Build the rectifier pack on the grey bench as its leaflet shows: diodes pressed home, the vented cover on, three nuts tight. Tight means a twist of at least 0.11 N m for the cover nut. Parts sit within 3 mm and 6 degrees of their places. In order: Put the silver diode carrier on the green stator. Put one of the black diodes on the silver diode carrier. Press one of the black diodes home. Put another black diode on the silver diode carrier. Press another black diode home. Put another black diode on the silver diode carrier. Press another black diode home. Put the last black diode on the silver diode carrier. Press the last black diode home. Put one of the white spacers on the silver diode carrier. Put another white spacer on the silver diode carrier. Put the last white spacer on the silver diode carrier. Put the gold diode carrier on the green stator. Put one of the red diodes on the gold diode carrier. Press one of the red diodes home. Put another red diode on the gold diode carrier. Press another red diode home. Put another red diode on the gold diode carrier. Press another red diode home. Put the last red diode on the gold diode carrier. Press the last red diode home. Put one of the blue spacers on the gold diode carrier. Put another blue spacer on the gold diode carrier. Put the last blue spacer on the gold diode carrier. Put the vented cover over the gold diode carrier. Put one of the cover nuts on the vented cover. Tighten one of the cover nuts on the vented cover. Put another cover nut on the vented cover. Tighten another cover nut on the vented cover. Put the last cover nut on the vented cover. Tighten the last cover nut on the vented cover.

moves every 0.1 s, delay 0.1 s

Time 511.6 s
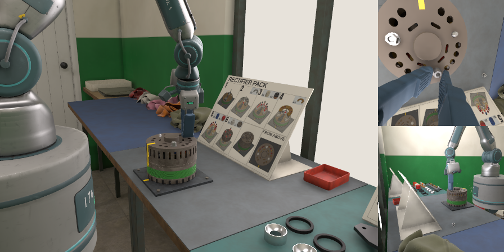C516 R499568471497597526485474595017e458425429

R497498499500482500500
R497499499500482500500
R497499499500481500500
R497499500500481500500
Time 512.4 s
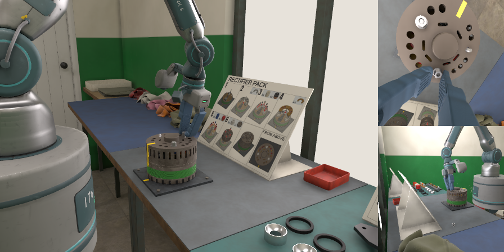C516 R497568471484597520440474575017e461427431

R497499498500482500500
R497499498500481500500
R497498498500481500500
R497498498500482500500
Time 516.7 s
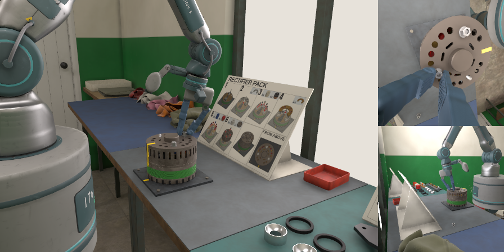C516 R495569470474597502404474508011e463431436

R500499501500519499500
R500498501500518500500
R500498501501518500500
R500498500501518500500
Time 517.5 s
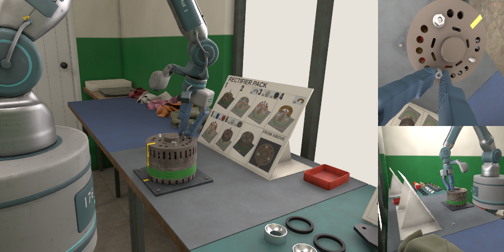C516 R497569471480597516422474558011e462428432

R500498500500519500500
R500498500500519500500
R500498500500518501500
R500498500500518501500
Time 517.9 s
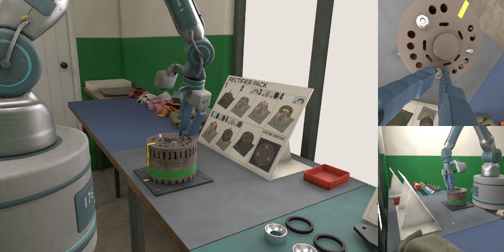C516 R497569471485597521441474577011e461427431

R500498500500519500500
R500498500500519500500
R500498500500518500500
R500498500500518500500
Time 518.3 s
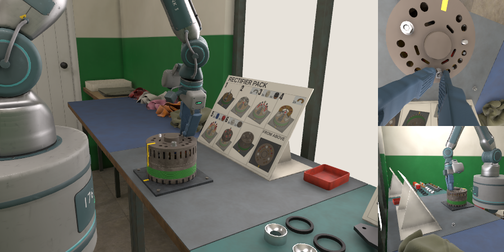C516 R498569471491597524465474590011e460426429

R500498499500518500500
R500498499500518500500
R500498499500518500500
R500498500500515500500
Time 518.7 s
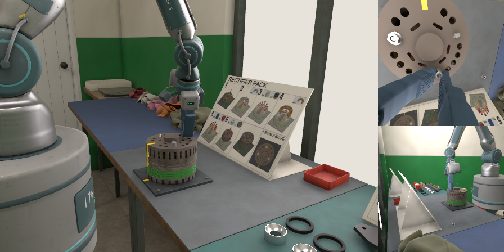C516 R499569470498597526490474596011e458425429

R499498500500511500500
R499498500500506500500
hold
hold
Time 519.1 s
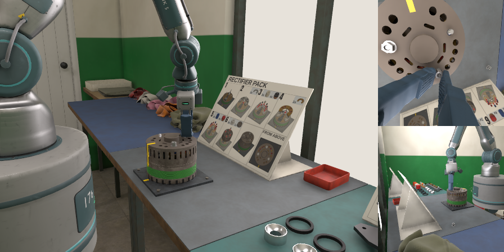C516 R499569470502597526504474597011e457424429

R499499499500500500500
hold
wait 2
R499499500500500500514
R498498501501500501505
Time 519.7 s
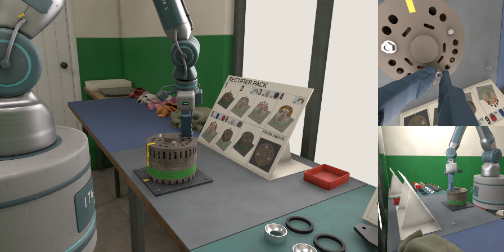C516 R499569470502597526504474597011e457424429

hold
hold
R499499500
R499499500500499500500
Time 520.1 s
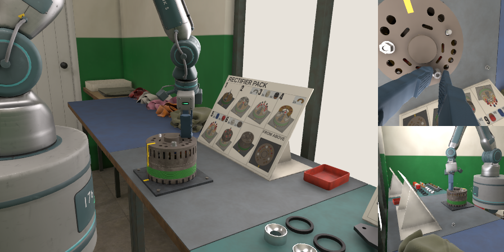C516 R499568470501596527504473596016e457424428

R499498500500495500500
R499498500500491500500
R498499499500487500500
R497499500500483500500
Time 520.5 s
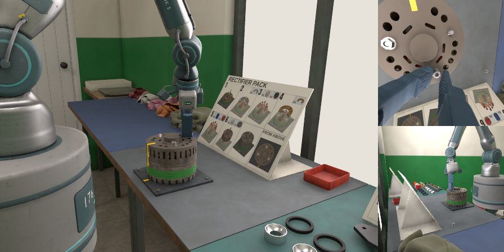C516 R499568471498596526495474596016e458424429

R497498500500481500500
R497498500500482500500
R498499499500482500500
R497499499500481500500
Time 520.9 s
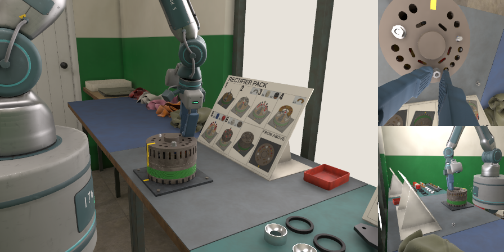C516 R498568471491597525470474592016e459425429

R497499499500481500500
R497498500501482500500
R497499499500482500500
R497499499500482500500
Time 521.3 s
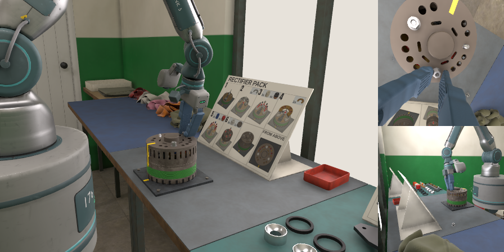C516 R497568471485596522445473579016e461427430

R497498499500482500500
R497498499500481500500
R497499499500481500500
R497499498500482500500
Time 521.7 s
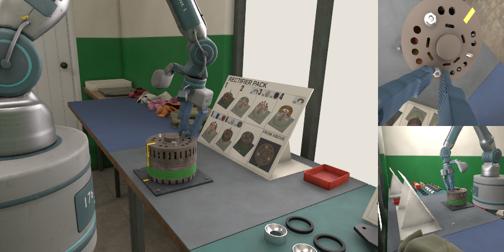C516 R496568471480596517425474561016e462428432

R497498498500482500500
R497498498500482500500
R497499498500482500500
R497499497500481500500
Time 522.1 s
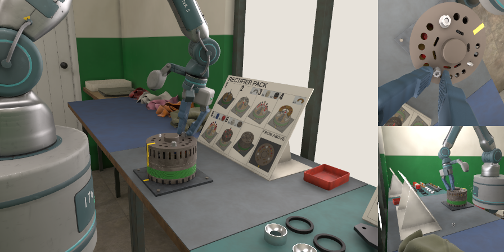C516 R495568471476596511412474539016e463429433

R497499497500481500500
R497499498500482500500
R498499498500482500500
R498499497500482500500
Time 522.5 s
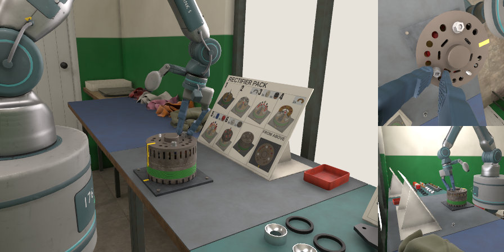C516 R494568470474596504404473513016e463430435

R498499497500482500500
R498499497500482500500
R498499497500481499500
R498499497500481499500
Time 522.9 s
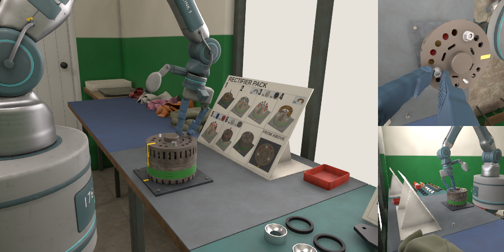C516 R494568470474596497405474486016e463431437

R498499497500482500500
R499499497500483500500
R499499498500485500500
R499499498500489500500
